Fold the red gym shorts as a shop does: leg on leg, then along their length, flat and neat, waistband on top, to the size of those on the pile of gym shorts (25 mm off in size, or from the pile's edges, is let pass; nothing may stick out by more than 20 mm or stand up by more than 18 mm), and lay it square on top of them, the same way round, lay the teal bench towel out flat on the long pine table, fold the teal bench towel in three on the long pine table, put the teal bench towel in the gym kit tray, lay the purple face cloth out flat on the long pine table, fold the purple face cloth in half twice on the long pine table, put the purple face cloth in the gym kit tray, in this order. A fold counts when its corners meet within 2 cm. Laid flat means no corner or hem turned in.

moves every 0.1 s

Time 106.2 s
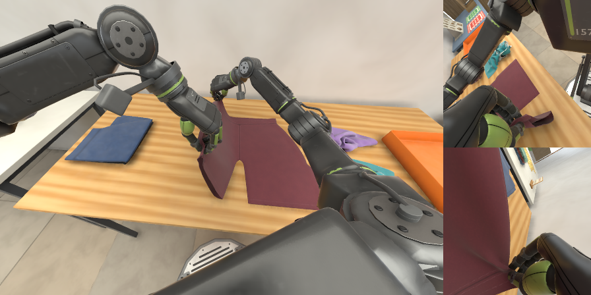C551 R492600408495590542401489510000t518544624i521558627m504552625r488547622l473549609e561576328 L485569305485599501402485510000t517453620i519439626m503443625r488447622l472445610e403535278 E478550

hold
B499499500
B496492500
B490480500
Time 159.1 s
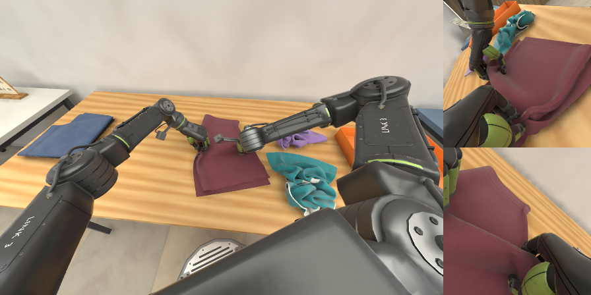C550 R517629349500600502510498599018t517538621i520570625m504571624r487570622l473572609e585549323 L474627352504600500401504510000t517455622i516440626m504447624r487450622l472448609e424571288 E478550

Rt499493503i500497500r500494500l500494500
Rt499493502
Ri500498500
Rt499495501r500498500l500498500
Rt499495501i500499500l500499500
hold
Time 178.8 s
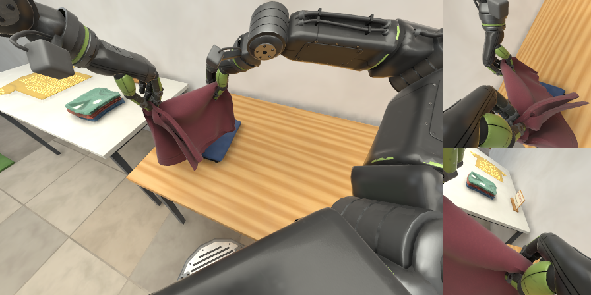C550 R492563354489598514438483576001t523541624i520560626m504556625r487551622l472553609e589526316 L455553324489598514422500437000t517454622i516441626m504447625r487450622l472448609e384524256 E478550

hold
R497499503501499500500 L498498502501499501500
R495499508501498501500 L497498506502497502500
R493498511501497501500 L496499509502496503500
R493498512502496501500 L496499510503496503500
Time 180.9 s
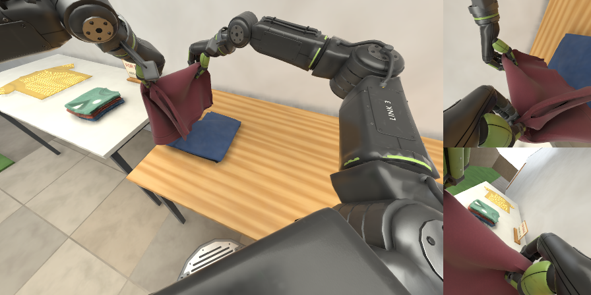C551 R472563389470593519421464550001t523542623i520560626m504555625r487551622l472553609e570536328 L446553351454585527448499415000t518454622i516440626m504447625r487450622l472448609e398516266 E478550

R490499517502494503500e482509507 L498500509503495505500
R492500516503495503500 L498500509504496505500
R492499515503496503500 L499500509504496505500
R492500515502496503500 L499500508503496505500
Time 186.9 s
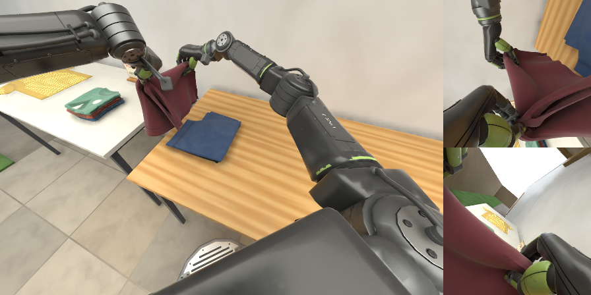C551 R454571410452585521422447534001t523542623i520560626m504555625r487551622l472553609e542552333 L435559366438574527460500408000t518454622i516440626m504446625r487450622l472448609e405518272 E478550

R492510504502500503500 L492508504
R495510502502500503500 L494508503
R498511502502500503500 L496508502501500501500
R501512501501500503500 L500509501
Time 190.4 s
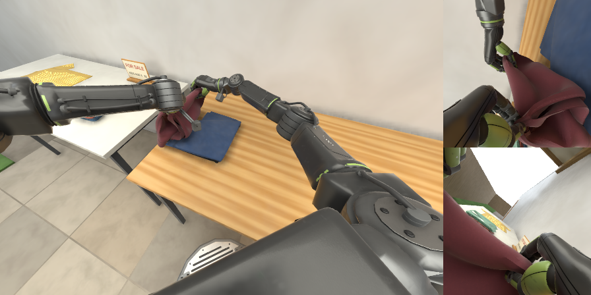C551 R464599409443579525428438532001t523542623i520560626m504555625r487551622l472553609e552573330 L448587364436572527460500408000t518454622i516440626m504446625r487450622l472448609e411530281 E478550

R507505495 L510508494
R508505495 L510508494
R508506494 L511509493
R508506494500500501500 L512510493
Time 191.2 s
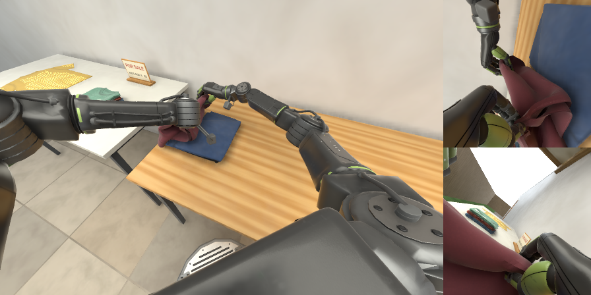C551 R471605406443578525429437531001t523542623i520560626m504555625r487551622l472553609e561579328 L459596359436572527460500408000t518454622i516440626m504447625r487450622l472448609e417535285 E478550

R510506494 L514510493
R511506494500500501500 L514510493
R510506494 L514511492
R509506494 L514510492e506518505
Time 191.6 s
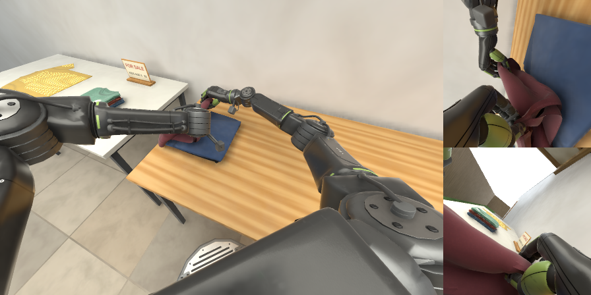C551 R475608404442577525429437531001t523542623i520560626m504555625r487551622l472553609e565581325 L465601356436572527460500408000t518454622i516440626m504447625r487450622l472448609e421538287 E478550

R510505494 L513509493e504524505
R509506493 L513510493e504524504
R510505494 L513509493500500499500e504523503
R510505494 L513509493e505525503
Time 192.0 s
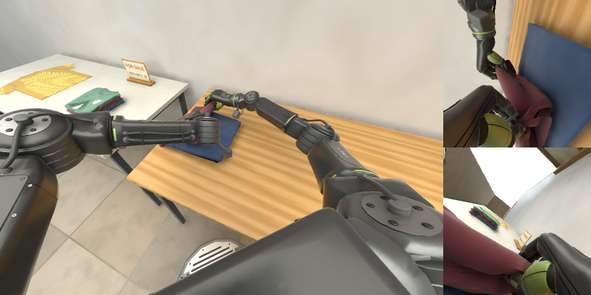C551 R480611402442577525429437531001t523542623i520560626m504555625r487551622l472553609e569583323 L471606354437572528460500408000t518454622i516440626m504447625r487450622l472448609e423548289 E478550

R509504494501500501500 L512508493
R508504495 L511508493e506524501
R508505495 L511508493500500500500e505528500
R508503495 L510507494e506521500
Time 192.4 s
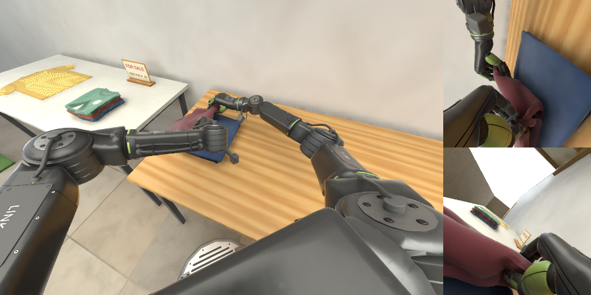C551 R484614401441577526430436531001t523542623i520560626m504556625r487551622l472553609e572586321 L476610352437573527460500408000t518454622i516440626m504447625r487450622l472448609e425559290 E478550

R507502495 L509505494e509514501
R507502496 L508505494500500500500e506511500
R505502496 L507505495e507512500
R503500497 L504502497
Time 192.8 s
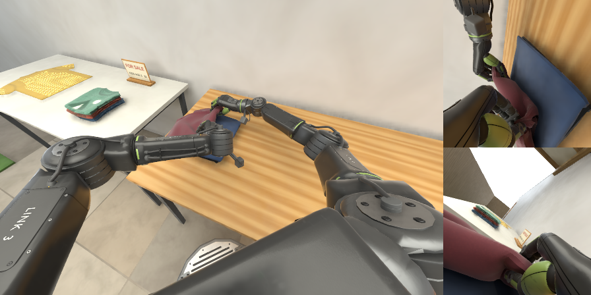C551 R486615399441577526430436531001t523542623i520560626m504556625r487551622l472553609e575586320 L480613350437573527460500408000t518454622i516440626m504447625r487450622l472448609e428564290 E478550

hold
hold
hold
R502500498 L502501497
R505501496 L505503496e504510499
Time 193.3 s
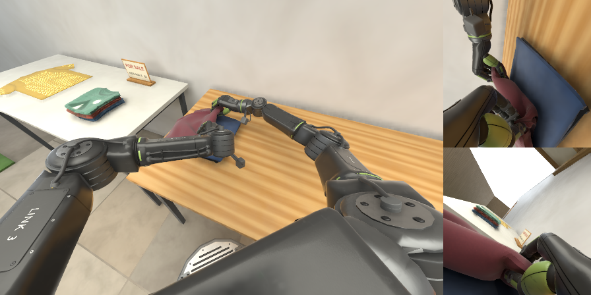C551 R487616399441577526430436531001t523542623i520560626m504556625r487551622l472553609e575587319 L481613350437573528460500408000t518454622i516440626m504447625r487450622l472448609e429564290 E478550

R507502495 L507504495e507514499
R508502495e506498498 L509504495500500499500e507514499
R508502495500500499500e507498498 L510504494e508513499
R509502495e507499497 L510504494e509512499
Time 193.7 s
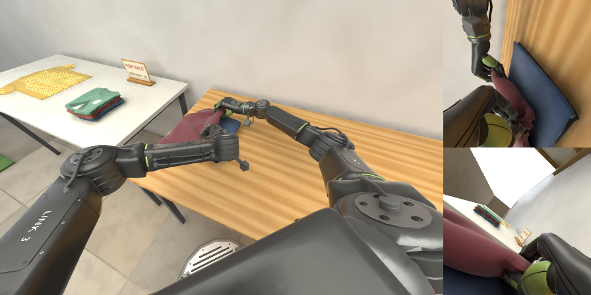C551 R490617398442577526430436531001t523542623i520560626m504556625r487551622l472553609e578586318 L484615348438573527460500408000t518454622i516440626m504447625r487450622l472448609e431570289 E478550

R510502494 L510505494499500499500e510511499
R510501494 L511504494e510512498
R510502494500500499500 L511504493e511513498
R510501494499500499500 L511504493e511512498
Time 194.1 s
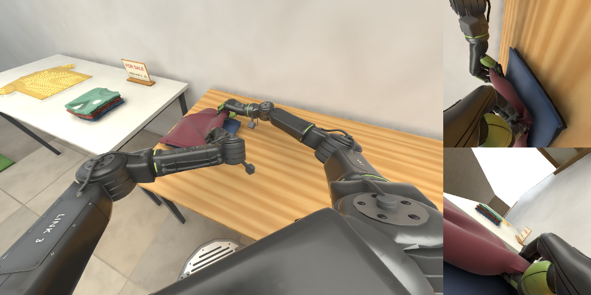C551 R495619396442577526429437531001t523542623i520560626m504556625r487551622l472553609e582586316 L489617346438574527460500408000t518454622i516440626m504446625r487450622l472448609e435575288 E478550

R510501494 L511504493e511510498
R510501494500500499500 L511503494e511510497
R509501494 L510503494
R509500495 L510503494
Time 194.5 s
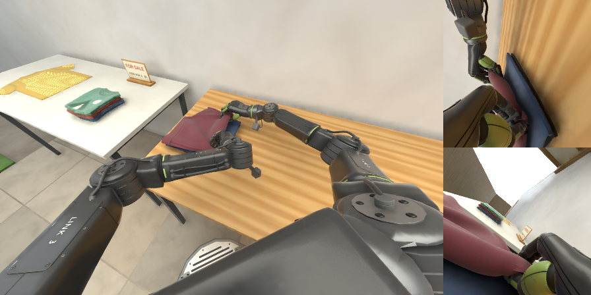C551 R499620394443578525428438531001t523542623i520560626m504556625r487551622l472553609e586586314 L494620344439574527460500408000t518454622i516441626m504447625r487450622l472448609e439579287 E478550

R508500496 L509502495
R506500496500500499500 L508501495
R503499497
R501499498
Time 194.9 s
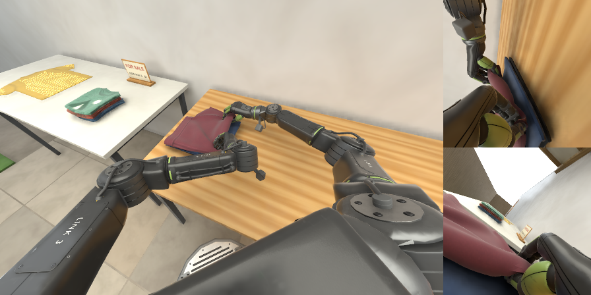C550 R502620392443579525428438531001t523542623i520560626m504556625r487551622l472553609e588586313 L497620343438574527460500408000t518454622i516440626m504447625r487450622l472448609e442580287 E478550

hold
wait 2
L500500498i504521492
R501499499t496524488i500481493m500493496r500501500l500501500 L500501497t501480490i504519493m500505497r500499500l500499500
Rt493510496i500489496m500497498r500504500l500504500 L500502497t498494497i503512496m500501499r500496500l500495500
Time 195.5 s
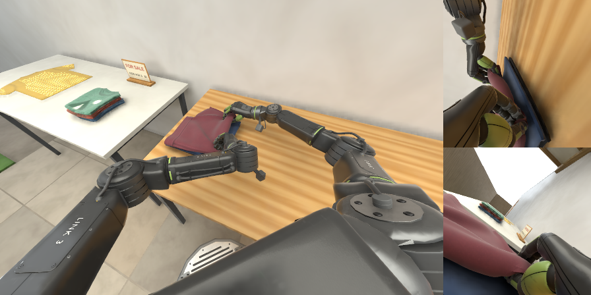C550 R502620393443579525428438531002t523542623i521560626m504556626r487552622l472553609e588586313 L497621343439574527460500408000t520454622i521440626m504448624r487450622l472448609e442580287 E478550

R501498498t492495501i501498499m500503500r501507500l500507500 L500503497t495508501i500503499m500495501r500493500l500492500e502509497
R501498498t491492501i500499499m500503500r501508500 L500503497t495511502i500501499m500494502r500493500
R501498498t492491500i501501499m500505499r500508500l500507500 L499502496t495514502i501498499m500490502r500492500l500494500
R500497498t494491499i500505499m500507499r500507500l500508500 L498500496t496512501i501497499m500491501r500494500l500494500
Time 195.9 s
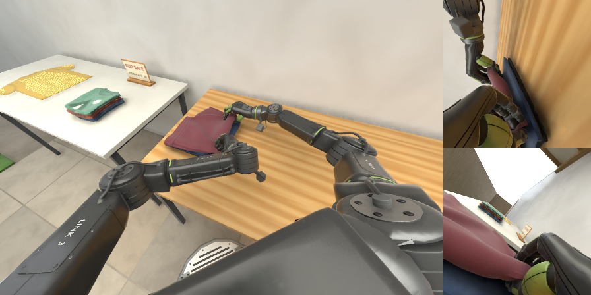C550 R503620392444579525428438531014t515532624i521561625m504561625r488561622l472561609e588585313 L497621342439574527460500408011t515466624i521439625m504441625r487441622l472440609e442582287 E478550

Rt496493499m500505499 L498500496499500499500t499507500i501495499m500490500r500494500l500493500
R500496499499500499500t498490499i500508500m500507500r500507500l500508500 L498500496t500503500i501495500m501491501r500495500l500494500
R501496499t500490500i500507501m500506501r500507500l500507500 L497500496499500499500t501504500i500493500m501489501r500493500l500493500
R501495498t501487500i500508501m500508501r500509500l500509500 L497500495t501503500i500494500m501491501
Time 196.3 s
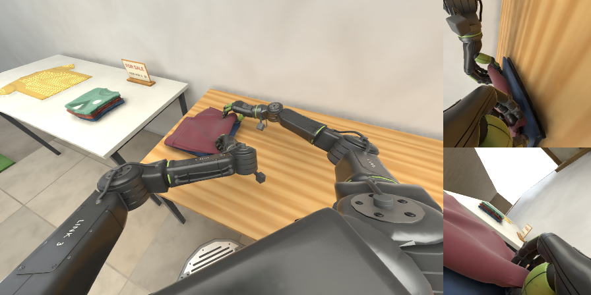C550 R503619392444579524427439532032t512522623i521569625m504569625r487569622l472571609e589584313 L496621340440575527460500408025t515473624i521433625m505431625r487434622l472431609e441582287 E478550

R500496498t502491500i500506500m500506500r500507500l500507500 L497500495499500499500t500506500i500492500m500489500r500494500l500494500
R500496498500500499500t502489500i500507500m500508500r500508500l500508500 L497499495500500498500t500504500i500493500
R501496498 L498499496499500498500t500504500i500494500m500492500r500496500l500496500
R504496497500500499500t502490500i500506500m500506500r500506500l500506500 L498498496499500497500i500496500
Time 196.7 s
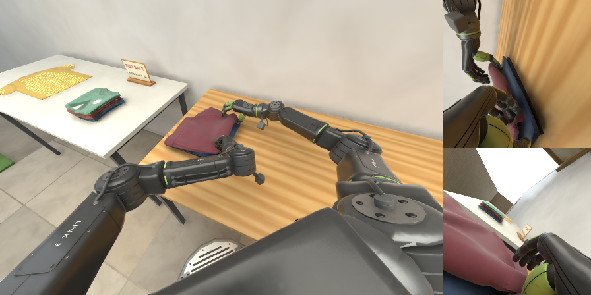C550 R504618392445580524427440532049t514513623i521577626m504577625r487578622l472580609e590583313 L496621339442577526460500409039t515477624i521425625m504423625r487428622l472426609e439583286 E478550

R507496496499500499500t502490500i500506500m500505500r500506500l500506500 L499496496498500496500t500503500i500496500r500497500l500497500
R511496493499500498500m500504500l500504500 L500493495498500495500i500500501
R515495492t501493500i500505500m500505500r500505500l500504500 L502490495498500495500t500503500m500499501r500498500l500498500
R518495490500500499500t499501501 L502489495498499495500i500503500m499502500e497494502
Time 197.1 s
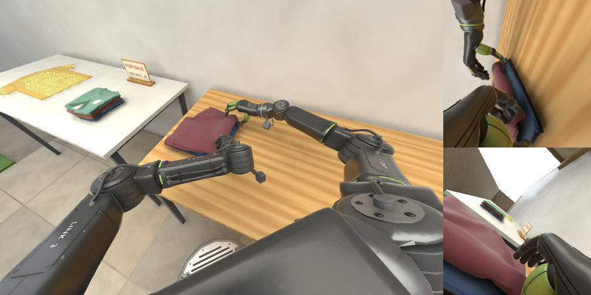C551 R510617389447581524426442533065t516503623i521583626m504583625r487584622l472586609e594581311 L497619337447582523460500408043t515480624i521423626m504420625r487425622l472424609e437584286 E478550

R519494490499500498500i500504500m500505500r500504500l501501500 L501488495497499494500t500503500i500501500r500498500l500498500e496491503
R518494490m500503500l501501500 L500487495498500494500m500503500e494490503
R517494490499500498500 L499487496498501494500i500499500r500498500l500498500e493490503
R516493491498500497500t500501500l500501500 L498486495497503494500e490486504
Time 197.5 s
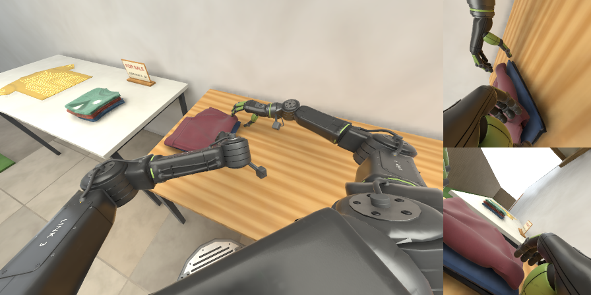C550 R518615386449583522424445534065t515506624i521586626m504586625r487587622l473587609e600577306 L497614335455587520459500409044t515482624i521424625m504423625r487424622l472422609e434580287 E478550

R515491492498500495500l499502500 L497485494495504493500e484484503
R514489492498500494500 L495484494494505492500e481482502
R513488491498500494500l500501500 L494483494494506491500t500501500i500499500e479481501
R513487490497499495500 L494482492495506491500e479480500
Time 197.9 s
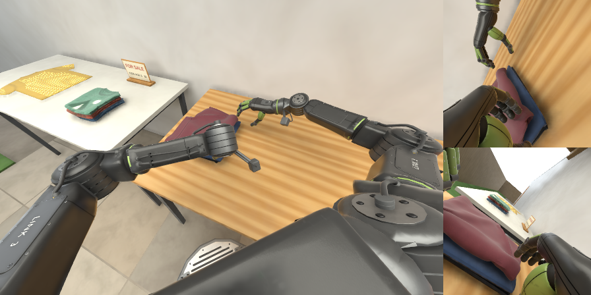C550 R524611382456588520420452535065t515507624i521586626m504587625r487587622l472589609e605570304 L496608333467593516452498412044t514483624i521423625m504423625r487423622l472421609e426572288 E478550

R513486490497500495500 L493481491495505491500m500499500r500499500l500499500e478481498
R513485490497500494500 L492480491495505492500e479487496
R512484491497500494500 L492479490494506492500e482493495
R512483490497500494500 L491478490494506492500
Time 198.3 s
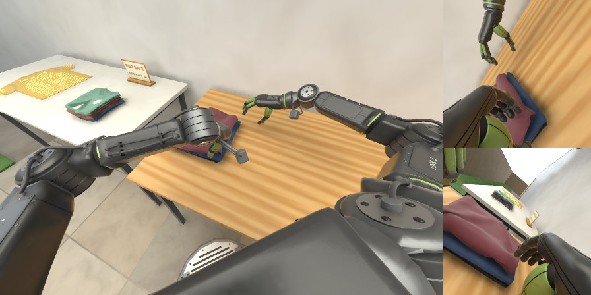C550 R530605379464592516416461537065t515507624i521586626m504587625r487587622l473589609e608564301 L493599329480597510444497417045t514483624i521423625m504423625r487422622l472420609e416566286 E478550

R512482490498500495500 L489478490495506492500t501501500
R512481490498500495500 L488477489495505492500
R511481490498500495500 L489477489495505492500
R506488493498500496500 L493485493496503495500
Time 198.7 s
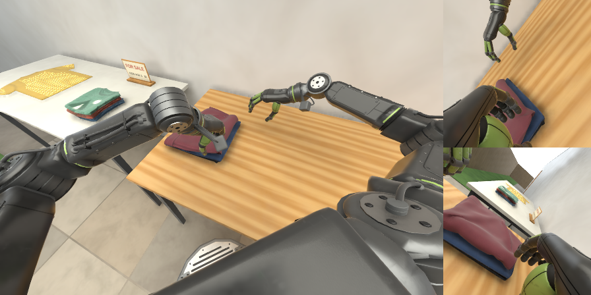C550 R536598375471595513413468538065t515507624i521586626m504587625r487587622l473589609e611560298 L489590325492600505438498422046t515484624i521423625m504422625r487422622l472420609e408565283 E478550

R502495497 L497495497
hold
hold
R499498498
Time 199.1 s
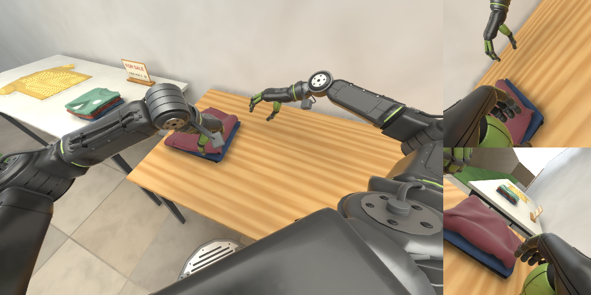C550 R536598375472595512413469539065t515507624i521586626m504587625r487587622l473589609e611559298 L489590324492600503438498422046t515484624i521423625m504422625r487422622l472420609e407565282 E478550

hold
Rt505503501i500504500m500501500
Rt529518499i501519497m500511501r500504500l500501500
Rt551542487i503532491m500528500r499517499l498504499
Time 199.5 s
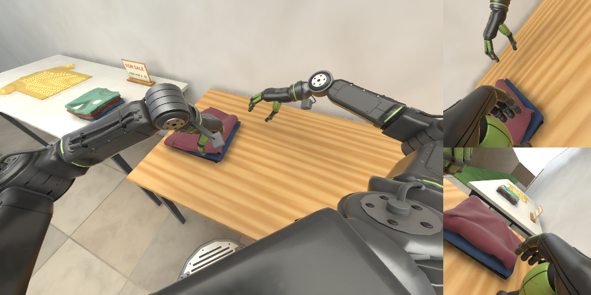C550 R536598375472595512413469539065t532515625i522597625m504593626r487589622l473590609e612559298 L489590324492600503438498422046t515484624i521423625m504422625r487422622l472420609e407565282 E478550

R499499499t551564469i505548476m500549490r497535493l493518491
Rt522574455i504538476m500549481r496548480l489530480
Rt492560460m500537478r497534483l490528478
Rt483536475i501508492r498522483l493520482
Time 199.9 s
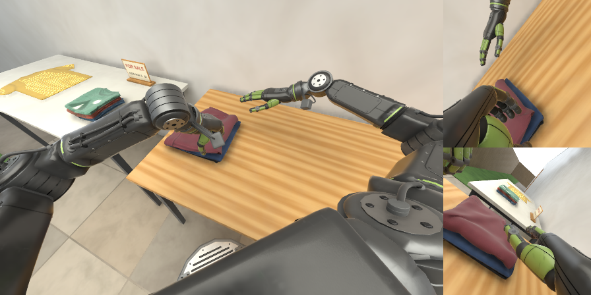C550 R536598375472595512413469539034t566595579i526641600m504648607r483637605l463617592e612559298 L489590324492600503438498422046t515484624i521423625m504422625r487422622l472420609e407565282 E478550

Rt491513490i501504496m500509492r499509491l497508491
Rt495504498r499506494
R499500499501501500500t495502501l499502497 L499498499
R497501499501504501500i500500499l499501499 L497498499501500499500
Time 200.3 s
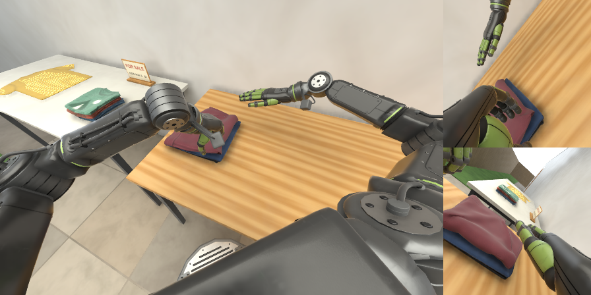C550 R536598375472595513414469539031t557603575i527644597m504654602r482644598l460623585e612559298 L489590325492600504438498422046t515484624i521423625m504422625r487422622l472420609e407565282 E478550

R496502499501506501500t497501500 L495497499
R495503500501507501500 L494497499500499499500
R495504500501508501500 L494496500500499499500
R495504500501509501500 L493496500
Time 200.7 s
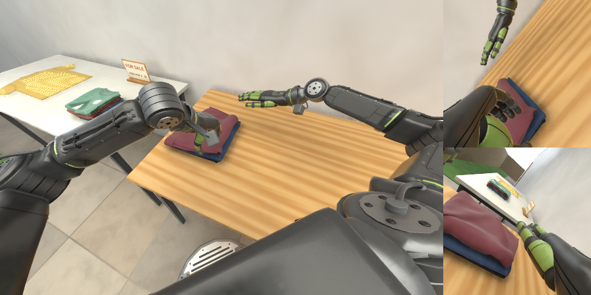C550 R534600376472594517419467549030t555604575i527643596m504654602r482645598l460623585e613559297 L487589325493600504439499421046t515484624i521423625m504422625r487422622l472420609e406565281 E478550

R494504500502509501500 L492496499501500498500
R493504500502510501500 L492496499501499498500
R492504500502510501500 L490497499
R492505500502510501500 L489497500500499499500
